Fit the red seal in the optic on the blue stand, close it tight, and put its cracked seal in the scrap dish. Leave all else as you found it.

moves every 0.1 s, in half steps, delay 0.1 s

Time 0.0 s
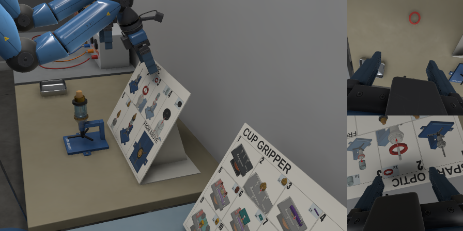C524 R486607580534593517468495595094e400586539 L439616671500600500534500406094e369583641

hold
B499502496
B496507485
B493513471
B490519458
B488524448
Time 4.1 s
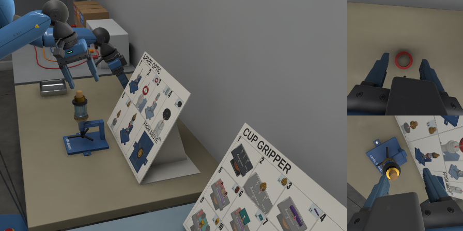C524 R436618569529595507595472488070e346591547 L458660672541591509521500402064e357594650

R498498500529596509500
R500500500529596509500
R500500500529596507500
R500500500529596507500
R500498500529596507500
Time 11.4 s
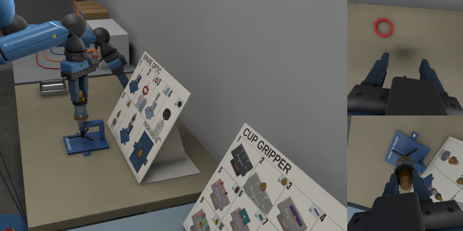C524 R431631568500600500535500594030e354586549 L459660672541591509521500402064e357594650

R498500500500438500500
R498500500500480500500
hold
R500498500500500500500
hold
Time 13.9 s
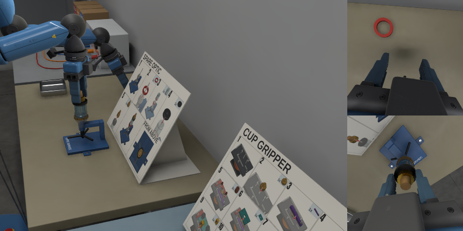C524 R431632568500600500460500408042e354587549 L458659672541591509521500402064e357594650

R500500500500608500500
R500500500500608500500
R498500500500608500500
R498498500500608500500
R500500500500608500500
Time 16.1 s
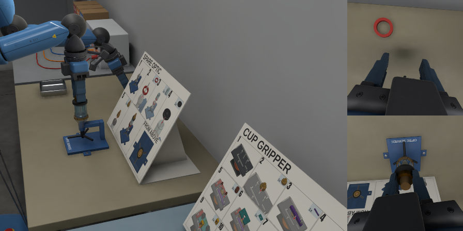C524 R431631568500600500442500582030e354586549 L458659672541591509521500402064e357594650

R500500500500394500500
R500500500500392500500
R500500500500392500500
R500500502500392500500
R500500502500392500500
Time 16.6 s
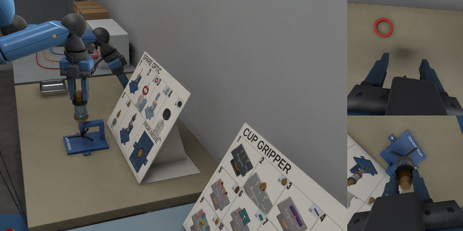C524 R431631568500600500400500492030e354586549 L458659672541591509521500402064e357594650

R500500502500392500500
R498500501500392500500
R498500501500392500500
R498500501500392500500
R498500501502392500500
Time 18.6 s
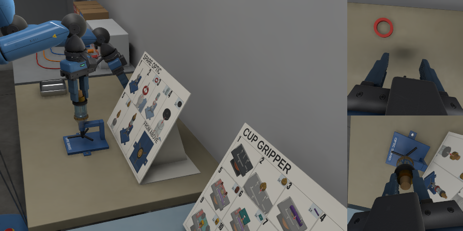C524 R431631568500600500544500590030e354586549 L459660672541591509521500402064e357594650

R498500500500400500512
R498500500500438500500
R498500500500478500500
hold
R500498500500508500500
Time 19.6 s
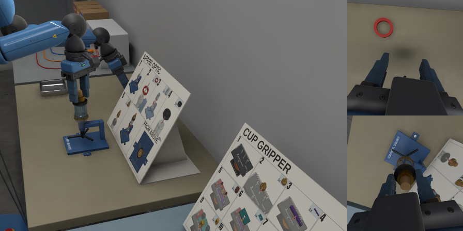C524 R431631568499600500567500574042e354586549 L458660672541591509521500402064e357594650

R500498500500608500500
R500500500500608500500
R500500500500608500500
R500500500500608500500
R500500500500608500500
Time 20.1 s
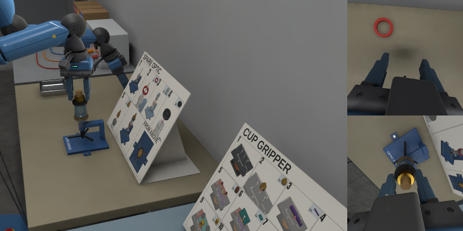C524 R431631568500600501598500479042e354586549 L458659672541591509521500402064e357594650

R500500500500608500500
R500498500500608500500
R500498500500608500500
R500500500500608500500
R500500500500608500500
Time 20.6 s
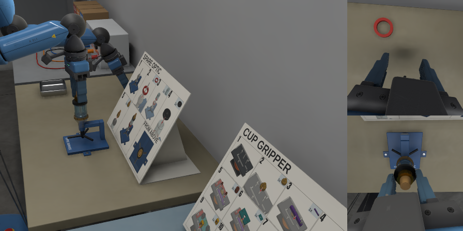C524 R431631568501600500531500405042e354587549 L458659672541591509521500402064e357594650

R500500500500608500500
R500498500500608500500
R498498501500608500500
R498500501500608500500
R500500500500608500500
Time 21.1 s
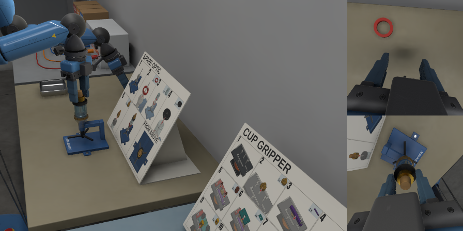C524 R430631568500600499433500426042e354587549 L458659672541591509521500402064e357594650

R500498500500608500500
R500500500500608500500
R500500500500608498500
R500500500500608498500
R498500500500606500500
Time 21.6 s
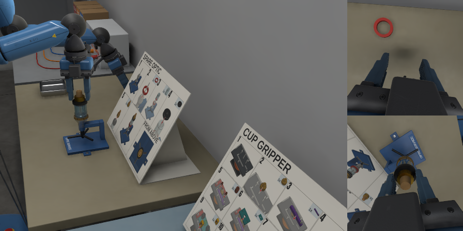C524 R431631568500600499402500520042e354586549 L458659672541591509521500402064e357594650

R498498500500608500500
R500498500500608500500
R500500500500600500500
R500500500500562500500
R500500500500520500500
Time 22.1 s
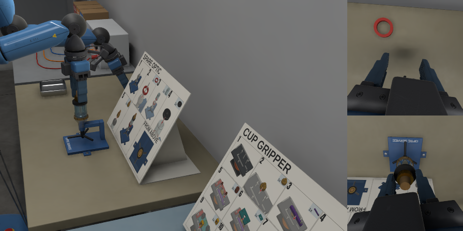C524 R431631568500600500454500589042e354586549 L458659672541591509521500402064e357594650

hold
R498498500500500500478
hold
R500500500
hold
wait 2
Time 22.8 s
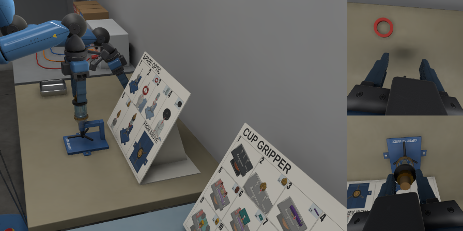C524 R431631568500600500455500589042e355586549 L458659672541591509521500402064e357594650

hold
hold
hold
hold
R498500500500454500500
R498500500500408500500
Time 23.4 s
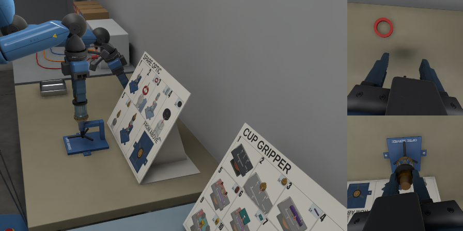C524 R431631568500600499450500587030e354586549 L458659672541591509521500402064e357594650

R498500500500392500500
R498500500500392500500
R498500500500392500500
R498500500500392500500
R500500500500392500500
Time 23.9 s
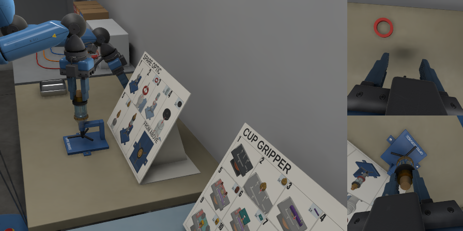C524 R431631568500600499400500502030e354586549 L459660672541591509521500402064e357594650

R500500500500392500500
R500500500500392500500
R500500500500392500500
R500500500500392500500
R500500500500392500500
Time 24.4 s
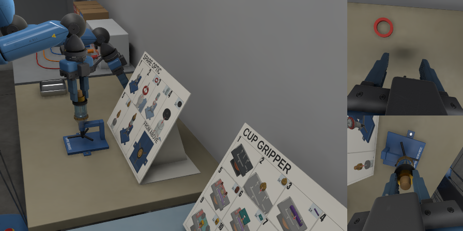C524 R431631568501600500447500415030e354587549 L458659672541591509521500402064e357594650

R500500500500392500500
R500500500500390500500
R500500500500392500500
R500500500500392500500
R500500500500392500500
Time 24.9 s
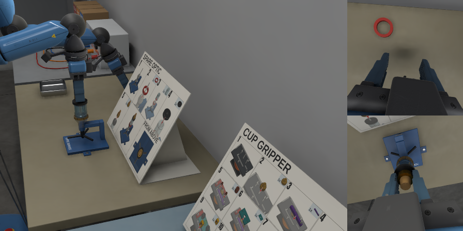C524 R431631568500600500547500412030e354587549 L458659672541591509521500402064e357594650

R500500500500392500500
R500500500500392500500
R500500500500390500500
R498500500500392500500
R498500500500392500500
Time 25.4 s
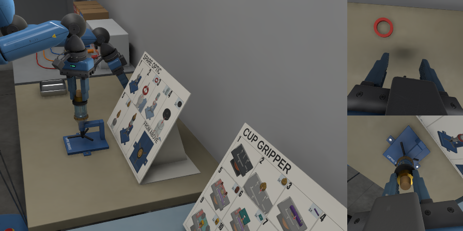C524 R431631568500600501600500496030e354586549 L458659672541591509521500402064e357594650

R498500500500392500500
R498500500500392500500
R498500500500392500500
R498500500500392500500
R498500500500392500500
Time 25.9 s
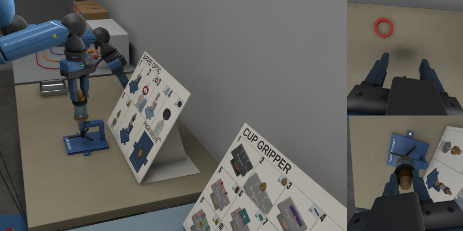C524 R431631568499600500554500584030e355586549 L458660672541591509521500402064e357594650

R498500500500398500512
R498500500500438500500
R498500500500480500500
hold
hold
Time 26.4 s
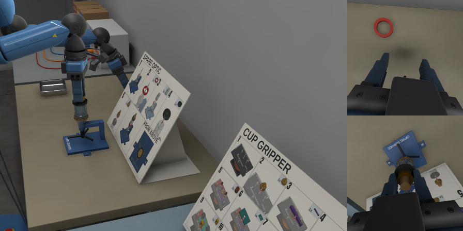C524 R430631568499600500497500600042e354586549 L458660672541591509521500402064e357594650

hold
R502498500500508500500
R502498500500546500500
R500500500500586500500
R498500500500604500500
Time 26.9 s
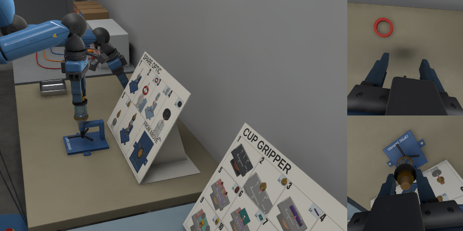C524 R431631568499600500522500598042e355586549 L458659672541591509521500402064e357594650

R498500500500608500500
R500498500500608500500
R500498500500608500500
R500500500500608500500
R500500500500608500500
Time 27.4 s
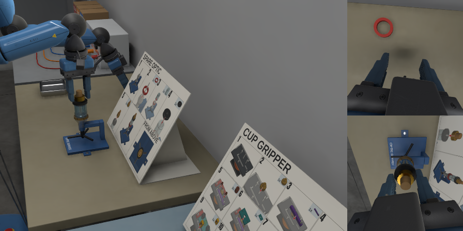C524 R431631568500600501595500531042e354586549 L458659672541591509521500402064e357594650

R500500500500608500500
R500500500500608500500
R500498500500608500500
R500498500500608500500
R498500500500608500500
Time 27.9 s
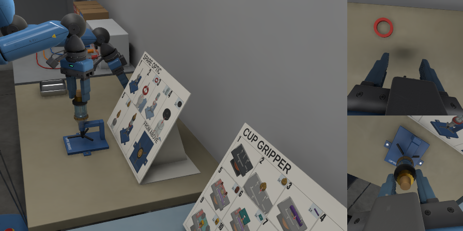C524 R431631568500600501574500433042e354586549 L458659672541591509521500402064e357594650

R498500501500608500500
R500498502500608500500
R500498500500608500500
R500500500500608500500
R500500500500608500500
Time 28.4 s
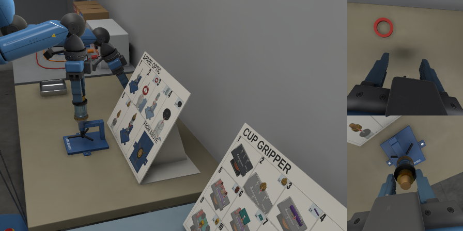C524 R431631568501600500479500402042e354587549 L458659672541591509521500402064e357594650

R500500500500608500500
R500500500502608500500
R500498500500608500500
R500498500500608500500
R498500500500608500500
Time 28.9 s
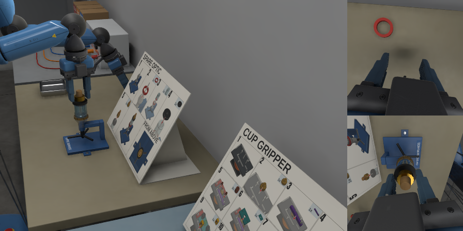C524 R431631568500600499405500469042e354586549 L458659672541591509521500402064e357594650

R498500500500608500500
R500500500500608500500
R500500500500608500500
R500500500500608500500
R498500500500600500500
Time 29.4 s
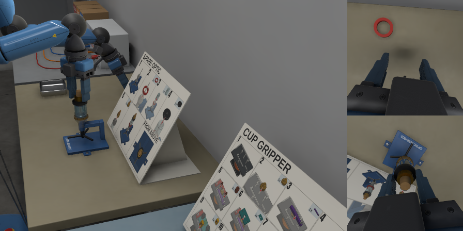C524 R431631568500600500425500566042e355586549 L458659672541591509521500402064e357594650

R498498500500562500500
hold
hold
R500500500500500500478
hold
hold
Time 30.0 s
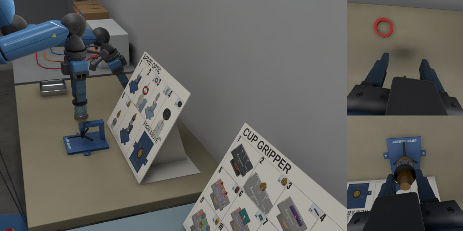C524 R431631568499600500455500589042e354586549 L458659672541591509521500402064e357594650

hold
hold
hold
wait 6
R498498501500452500500
R498498501500406500500
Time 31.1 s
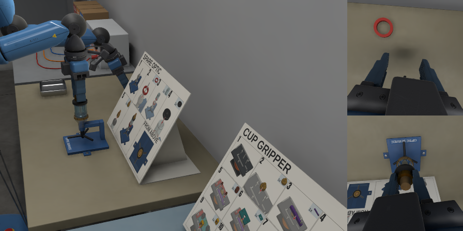C524 R431631568499600500450500587031e354586549 L458659672541591509521500402064e357594650

R498498501500394500500
R498498501500392498500
R498498501500392500500
R498498501500392500500
R498498501500392500500
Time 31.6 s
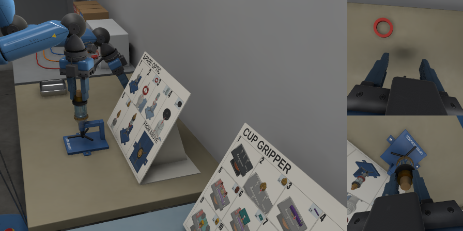C524 R431631568500600500400500503031e354586549 L459660672541591509521500402064e357594650

R498498501500392500500
R498498501500392500500
R498498501500390500500
R498498501500392500500
R498498501500392500500
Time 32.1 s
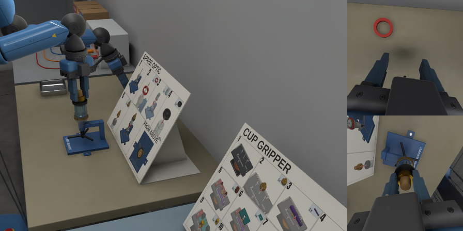C524 R431631568500600500448500415031e354586549 L459660672541591509521500402064e357594650

R498498501500392500500
R498498501500392500500
R498498501500392500500
R496498501500392500500
R496498501500392500500
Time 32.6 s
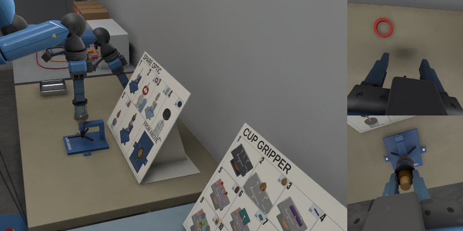C524 R431631568500600500547500412031e354587549 L459660672541591509521500402064e357594650

R496498501500392500500
R498498501500392500500
R498498501500392502500
R498498500500392500500
R498498500500390500500
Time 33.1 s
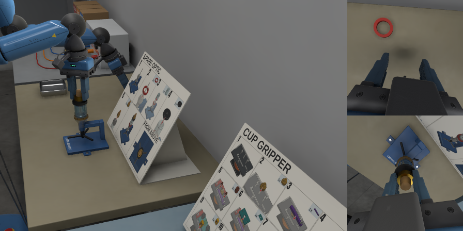C524 R431631568500600500600500496031e354586549 L458659672541591509521500402064e357594650

R498498500500392500500
R498498500500392500500
R498498500500392500500
R498498500500392500500
R498498500500392500500
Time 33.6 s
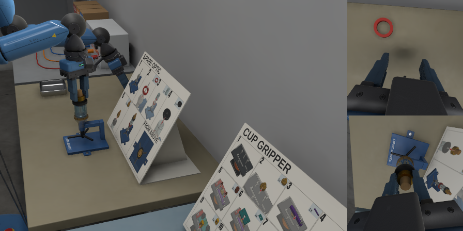C524 R431631568500600500553500585031e354586549 L458660672541591509521500402064e357594650

R498498501500400500511
R498498501500438500500
R498498501500478500500
hold
hold
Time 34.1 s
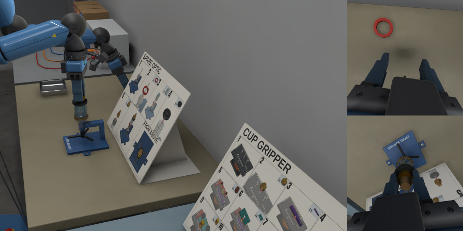C524 R430631568500600500497500600041e354586549 L459660672541591509521500402064e357594650

R500500500
R500500498500508500500
R500500498500546500500
R500500500500588500500
R500500500500606500500
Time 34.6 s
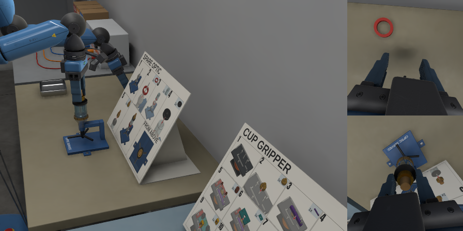C524 R430631568500600500522500598042e354586549 L458659672541591509521500402064e357594650

R500498500500608500500
R500498500500608500500
R500498500500608500500
R500500500500608500500
R500500500500608500500
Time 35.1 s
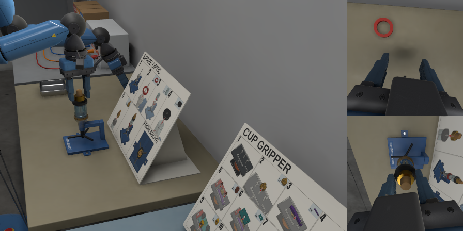C524 R431631568500600500595500530042e354586549 L458659672541591509521500402064e357594650

R498500500500608500500
R498500500500608500500
R500498500500606500500
R500498502500608500500
R500500502500608500500
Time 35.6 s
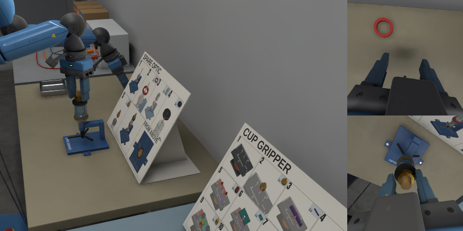C524 R430631568500600500574500433042e354587549 L458659672541591509521500402064e357594650

R500500500500608500500
R500500500502608500500
R500498500502608500500
R500498498500608500500
R500500500500608500500
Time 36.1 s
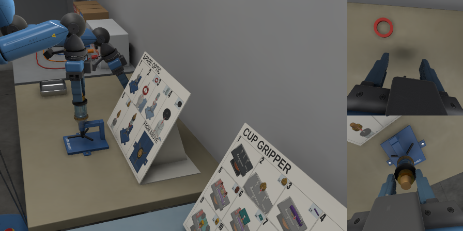C524 R431631568500600500480500402042e354586549 L458659672541591509521500402064e357594650

R498500500500608500500
R498500500500608500500
R500500500500608500500
R500500500500608500500
R500498500500608500500
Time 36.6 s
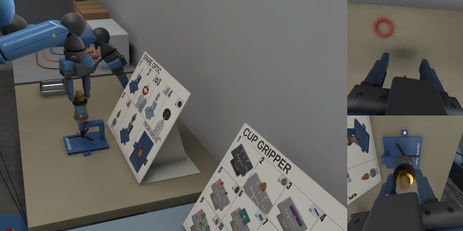C524 R431631568500600500405500468042e354586549 L458659672541591509521500402064e357594650

R500498500500608500500
R500500500500608500500
R498500500500608500500
R498500500500608500500
R500500500500600500500
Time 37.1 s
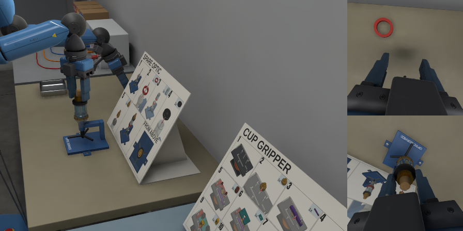C524 R430631568500600500425500566042e354586549 L458659672541591509521500402064e357594650

R500498500500562500500
hold
R498500500500502500500
R498500500500500500478
R500500500
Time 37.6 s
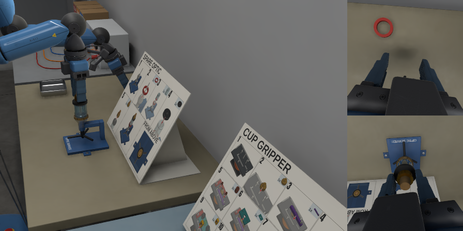C524 R430631568500600500455500589042e354586549 L458659672541591509521500402064e357594650

hold
hold
hold
hold
R500498502500454500500
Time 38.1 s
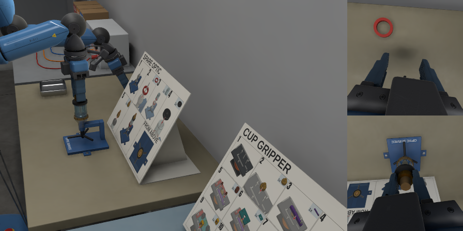C524 R430631568500600500455500589031e354586549 L458659672541591509521500402064e357594650

R500498502500408500500
R500498502500392500500
R500498502500392500500
R500498502500392500500
R498498501500390500500
